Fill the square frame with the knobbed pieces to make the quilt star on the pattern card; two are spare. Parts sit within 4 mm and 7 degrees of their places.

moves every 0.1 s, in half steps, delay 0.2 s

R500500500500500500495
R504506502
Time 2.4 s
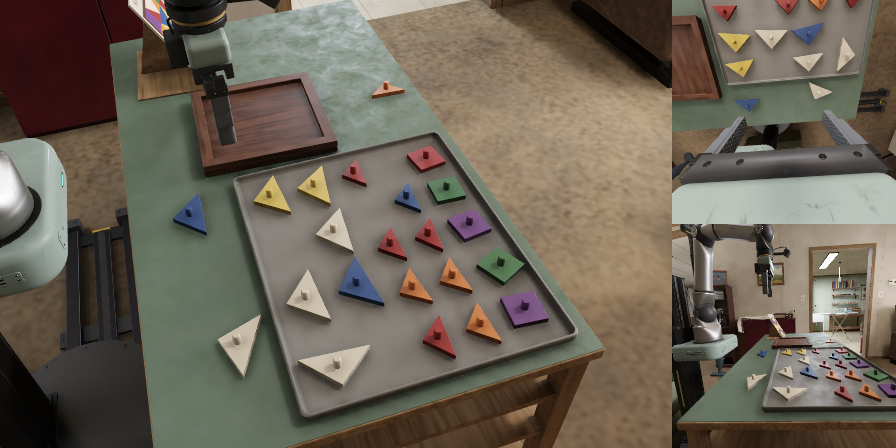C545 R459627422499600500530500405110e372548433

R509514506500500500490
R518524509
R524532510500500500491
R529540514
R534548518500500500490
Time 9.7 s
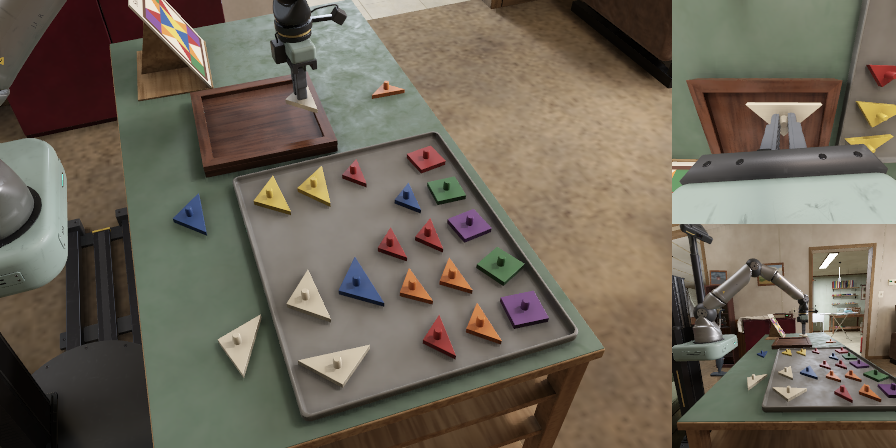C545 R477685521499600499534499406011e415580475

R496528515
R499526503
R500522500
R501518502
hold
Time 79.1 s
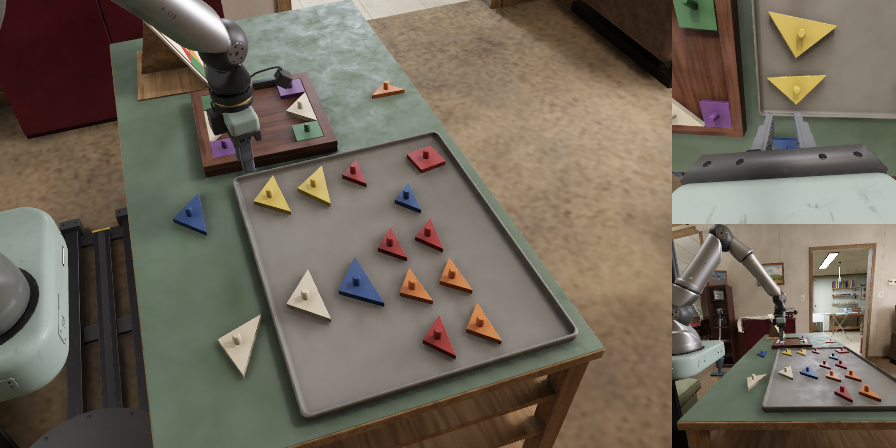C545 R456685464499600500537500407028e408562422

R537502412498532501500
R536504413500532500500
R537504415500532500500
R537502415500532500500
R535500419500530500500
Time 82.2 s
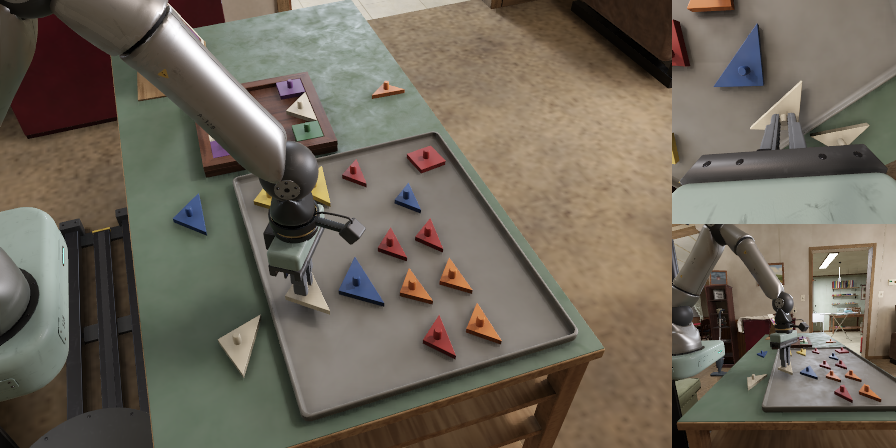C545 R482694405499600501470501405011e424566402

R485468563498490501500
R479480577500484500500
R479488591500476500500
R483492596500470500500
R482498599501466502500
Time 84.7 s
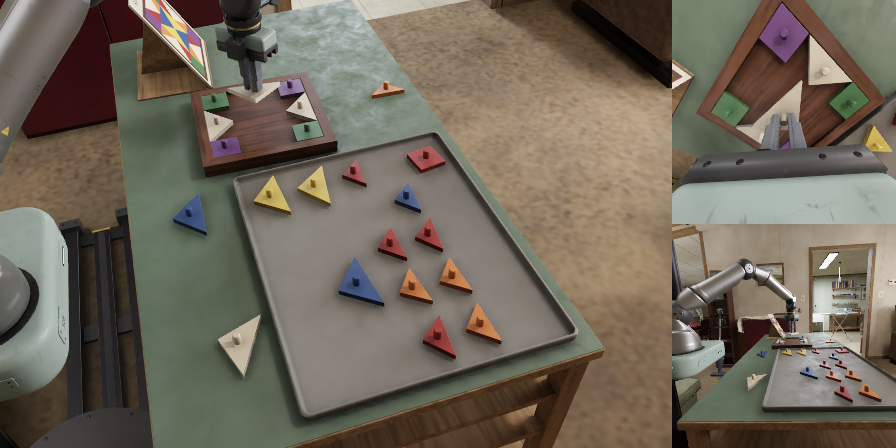C545 R454683526499600499588501453011e415588451

R486514555
R489520544500498500500
R492524532500498500500
R496526519
R498526508
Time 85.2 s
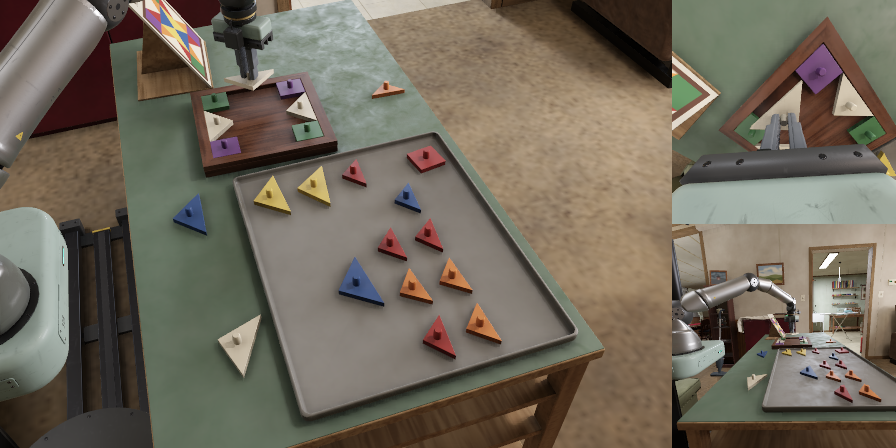C545 R450687541499600499592500460011e414602461

R500524500
R500516500
R500508500
hold
hold
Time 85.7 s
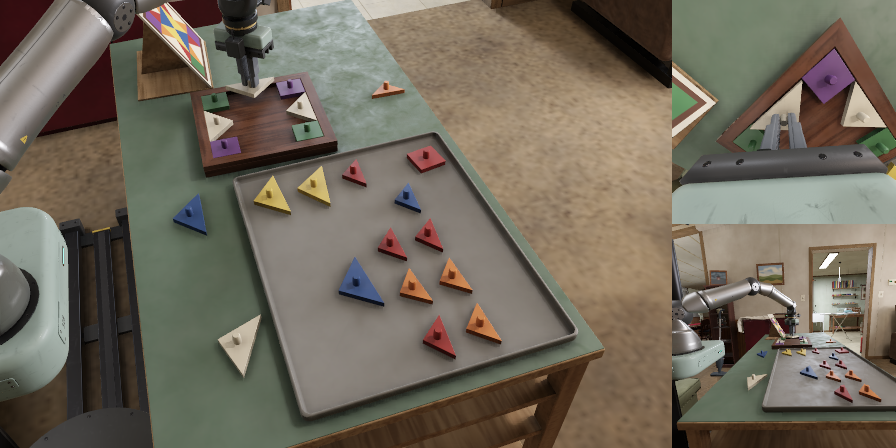C545 R450693543499600499592501460011e414607464

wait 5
R501502497
hold
R502504499
R501504502
R500506500
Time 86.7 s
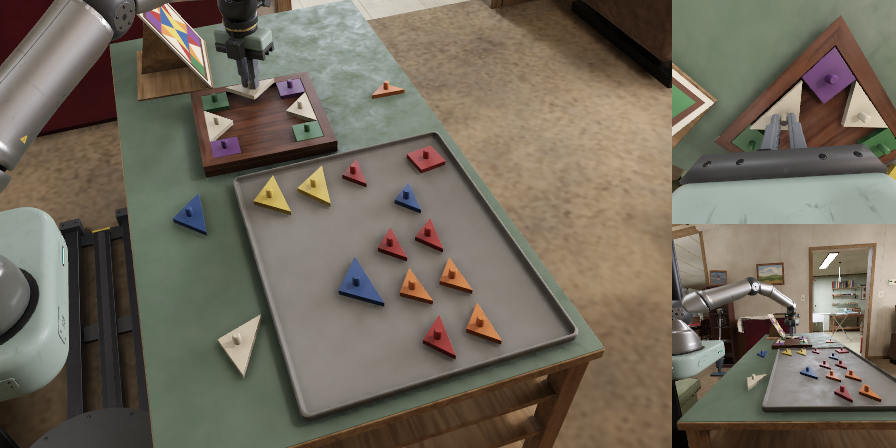C545 R450693542499600499592501460011e414607464

R500506500
R500508500
R498508501
R499506503
R499504503
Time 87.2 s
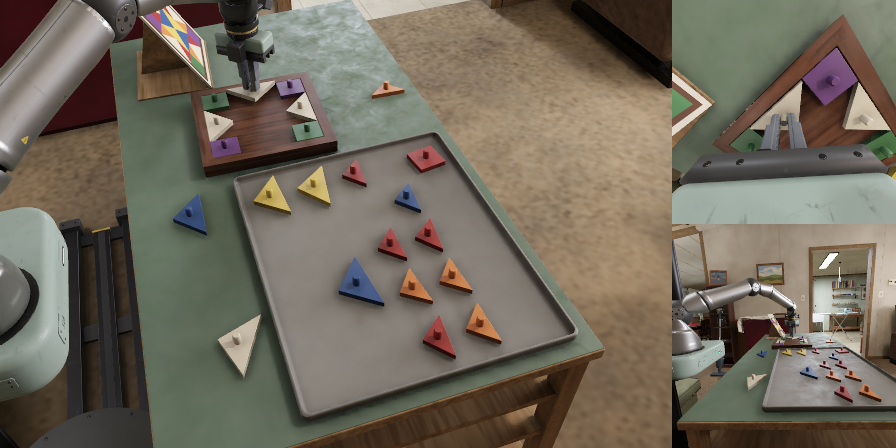C545 R450695542499600499592501460011e414608464

R499504503
R498504501
R500504500
hold
hold
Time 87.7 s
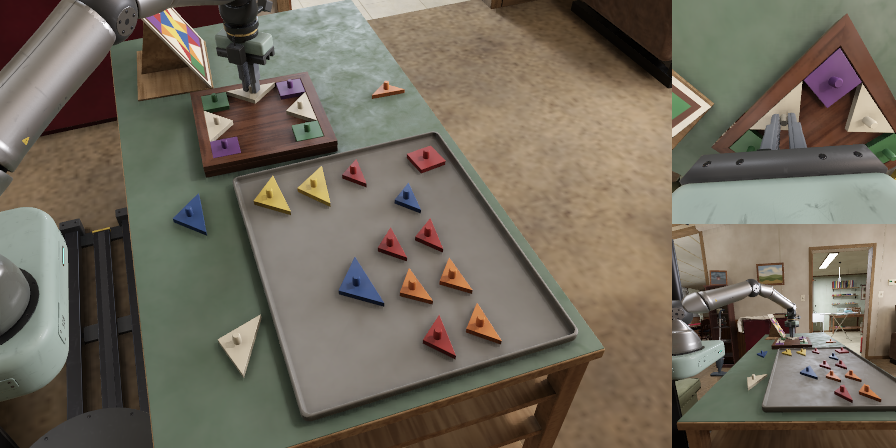C545 R450696543499600499592500460011e414609465

hold
hold
hold
hold
R500500500500500500517
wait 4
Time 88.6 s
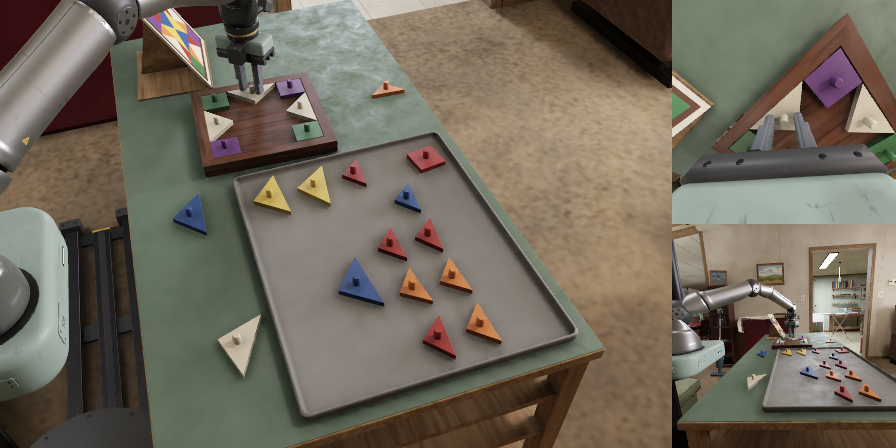C545 R450696543499600499592501460028e414609465

hold
R500488500
R502476499
R501466494
R502462484
R504464466
R504470449
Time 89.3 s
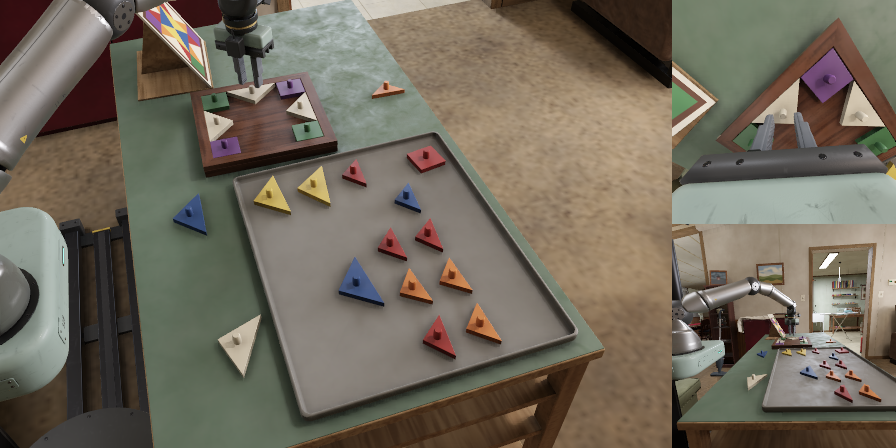C545 R450691542499600499592501460028e414606464

R503480433
R503486418500502500500
R505494407
R506498402500504500500
R505500400498504501500
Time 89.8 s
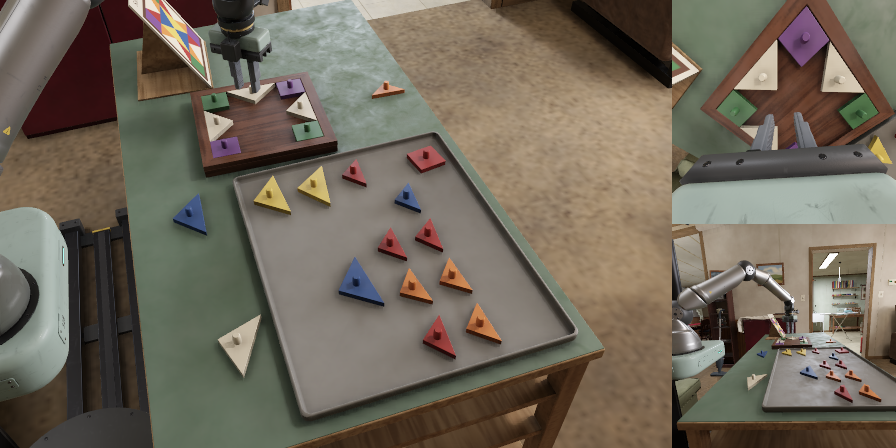C545 R451685524499600500591500460028e415589453

R503500401
R505504403498502501500
R505504403500504500500
R505500403500504500500
R505496403498504501500
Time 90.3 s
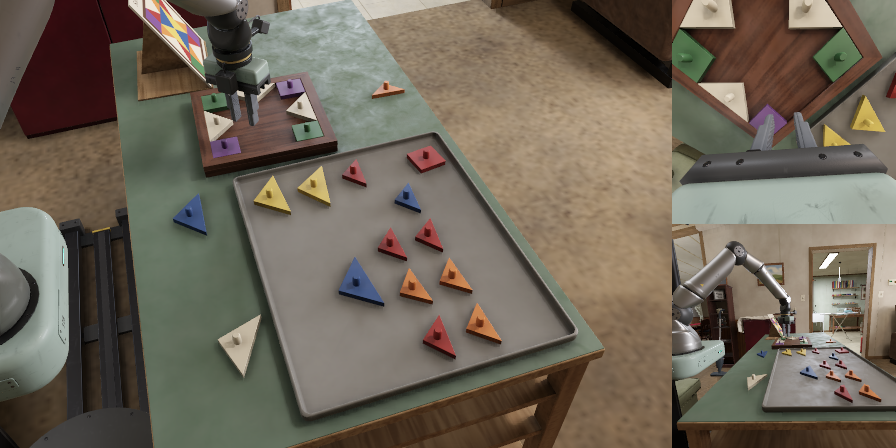C545 R452685497499600499590501457028e414574437

R505498403
R504500406500502500500
R504500406500504500500
R506500405
R507502403498502501500
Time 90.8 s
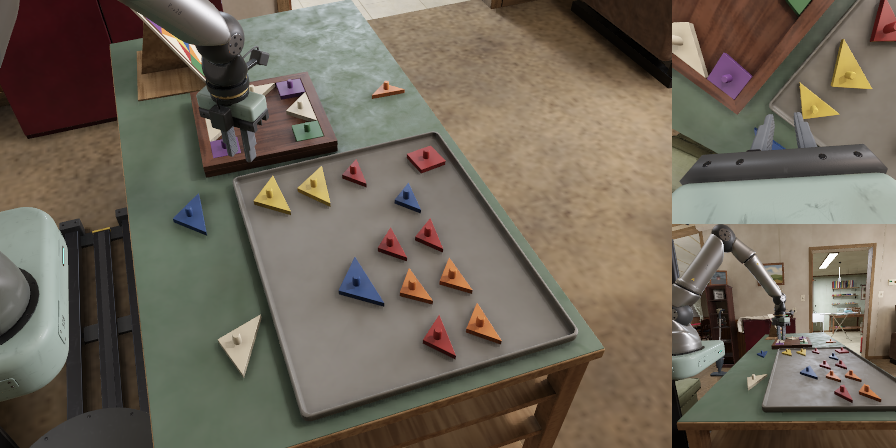C545 R453685470499600500589501454028e412564422

R507504403498504501500
R506504402
R505500400499504498500
R505498400
R505498400500504500500
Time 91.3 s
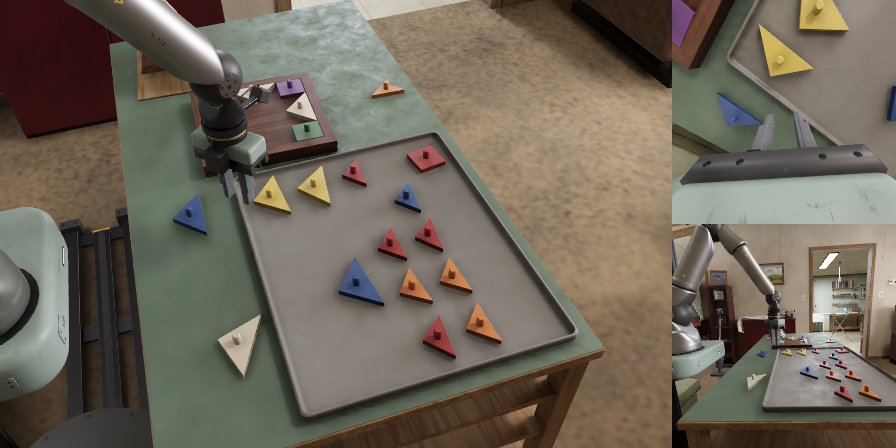C545 R455686443499600499587501451028e409558409

R508500401
R506502402498502501500
R506502405498504501500
R505502407500504500500
R504502413
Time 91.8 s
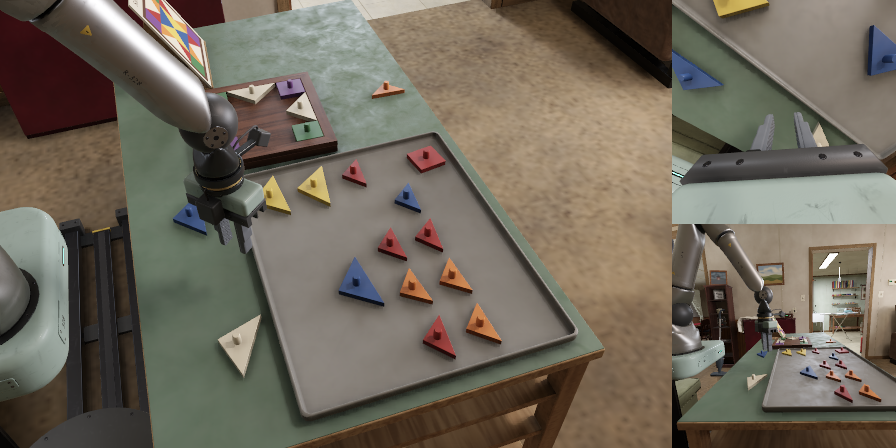C545 R456686416499600499586501449028e406554397

R503504418500502500500
R506510426
R503518433498502501500
R502528446
R501534458
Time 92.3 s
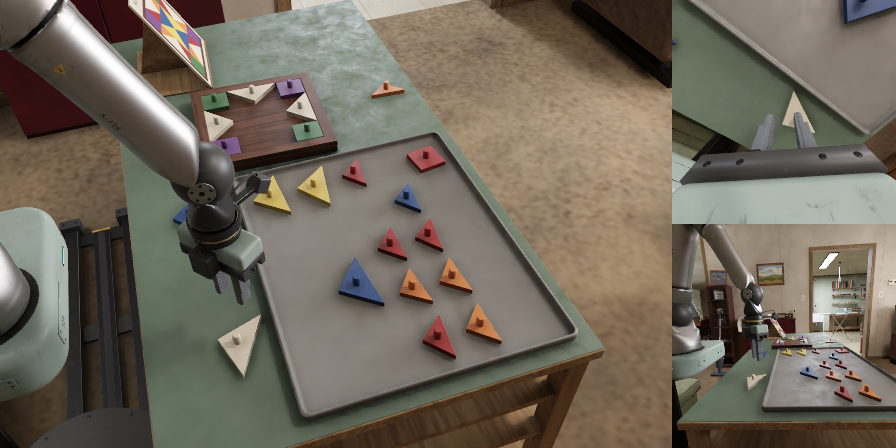C545 R457687393499600500585501447028e406554388

R502538474
R499540488499500498500
R499536498
R500530500
R500522500
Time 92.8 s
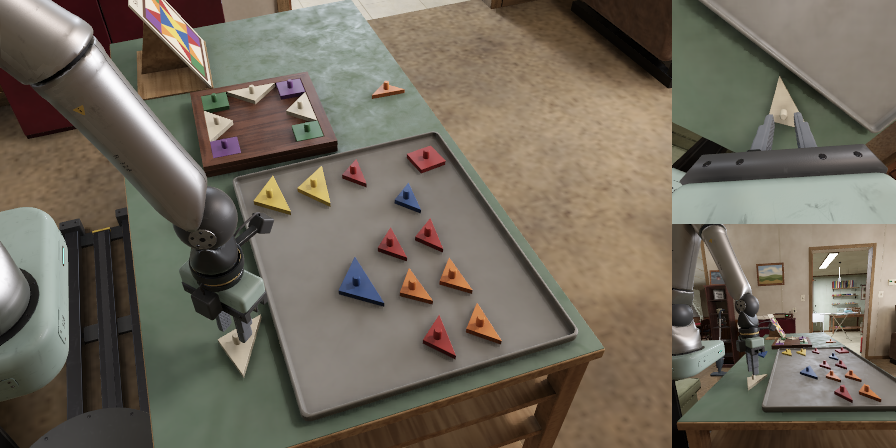C545 R457697385499600499584500446028e414558384

R500516500
R498508501
hold
hold
R500500500500500500472
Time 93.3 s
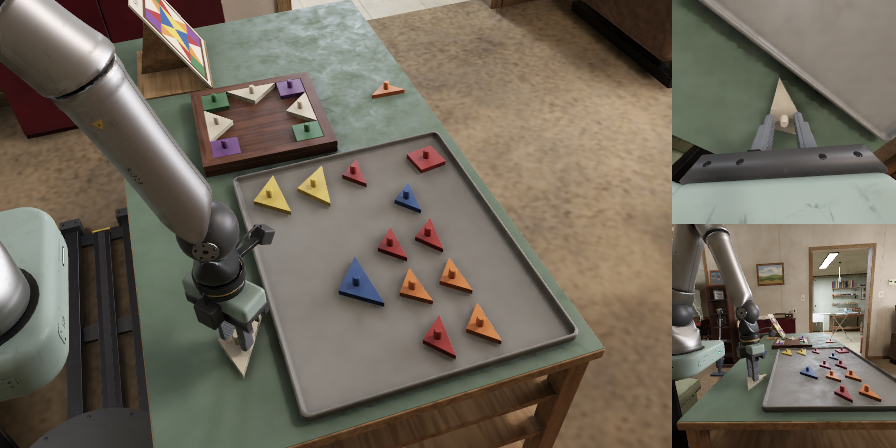C545 R457702385499600499584500446028e419561384

hold
hold
hold
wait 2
R500488500
R500474500
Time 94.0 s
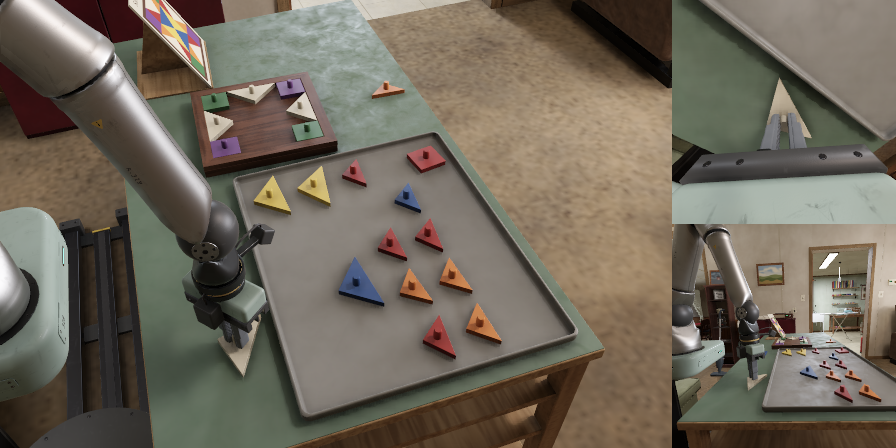C545 R457702385499600499584500446011e419561384

R498462501
R501458504
R501452516500502500500
R502450532500504500500
R501458555501510502500
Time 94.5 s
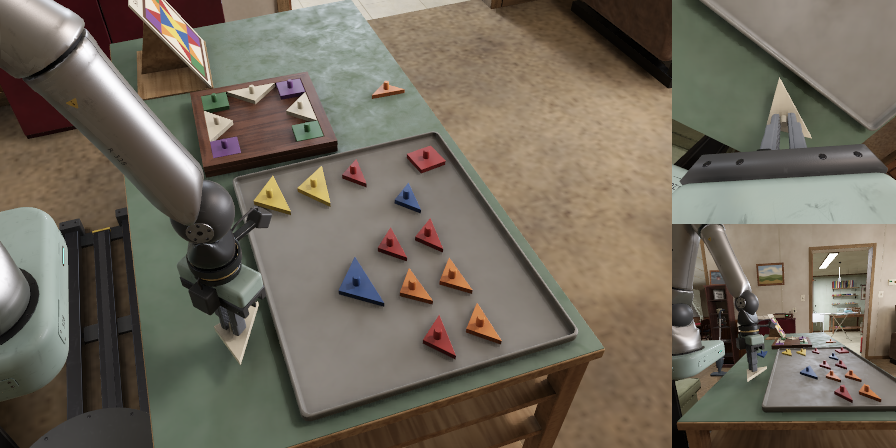C545 R457693386499600499584500446011e412557384

R501472574501516502500
R502484588500524500500
R500492597500530500500
R501496598500532500500
R503496597500532500500
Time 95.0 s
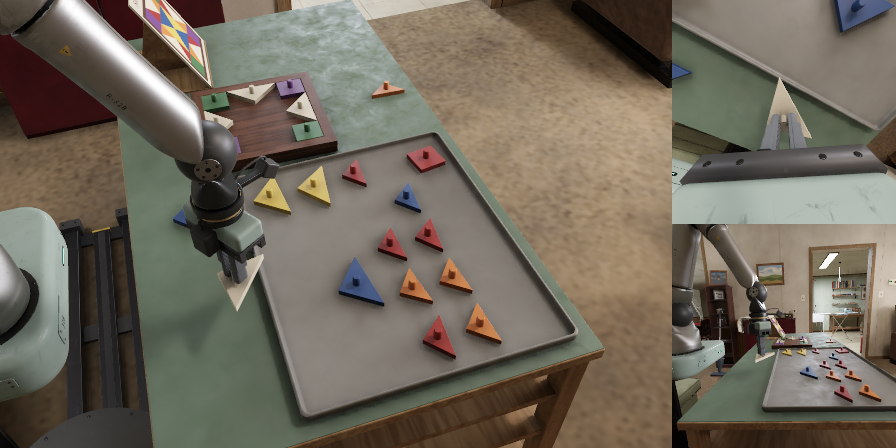C545 R457684405499600499575500434011e404553392

R503496597502532499500
R503498597502532499500
R504498599501532502500
R505498600501532502500
R503500601500534500500
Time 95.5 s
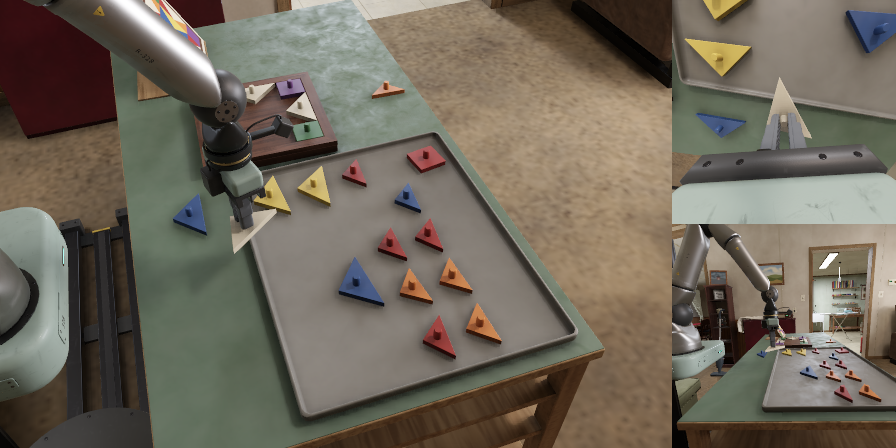C545 R458684432499600499551500414011e406555404

R502502600502534499500
R502500600502532499500
R503500597500532500500
R502500595500532500500
R502498595502530499500
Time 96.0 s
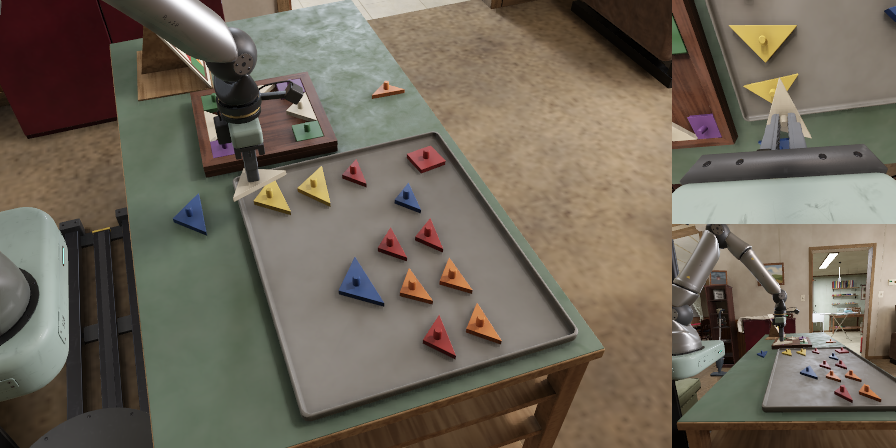C545 R459683460499600500522500402011e409561418

R503498590502528499500
R503500583500526500500
R503502575500524500500
R503504568502518499500
R502508561502512499500
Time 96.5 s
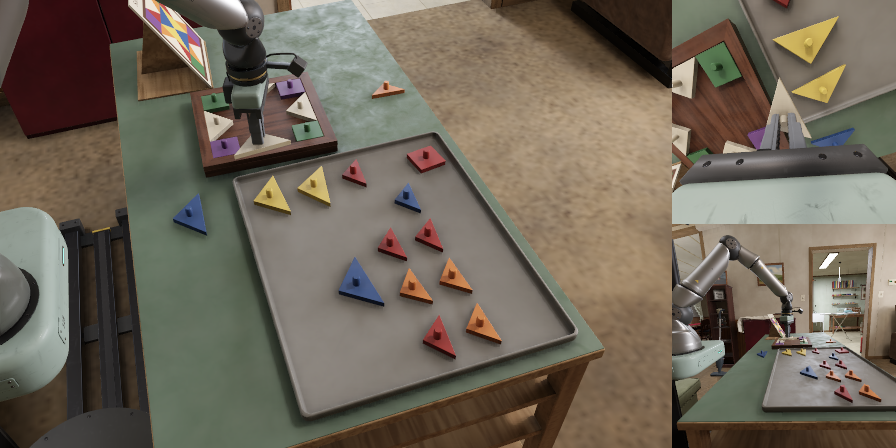C545 R460683485499600500494500400011e409568433

R502514554500508500500
R500522543500504500500
R501528531
R501530516
R500530507
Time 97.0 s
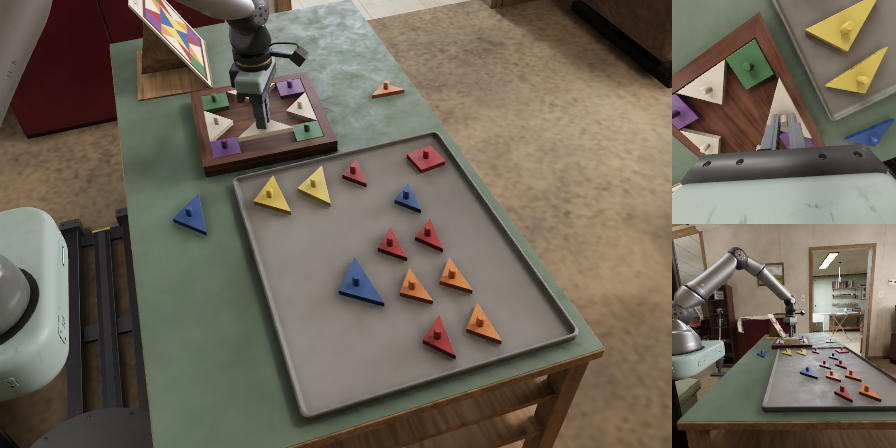C545 R460687499499600500485500401011e411577443

R499524503
R500518500
hold
hold
hold
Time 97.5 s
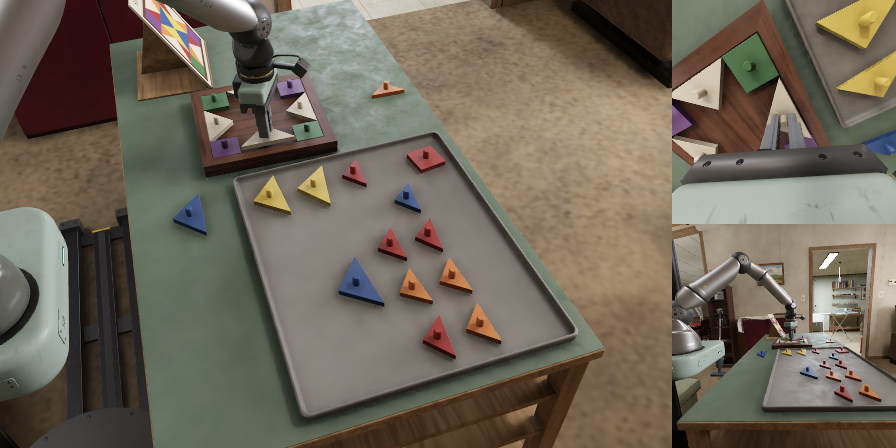C545 R461694501499600500485500401011e413581447

R500500500
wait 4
R501500502
hold
R501502502
R498502501
R498502501
R500504500
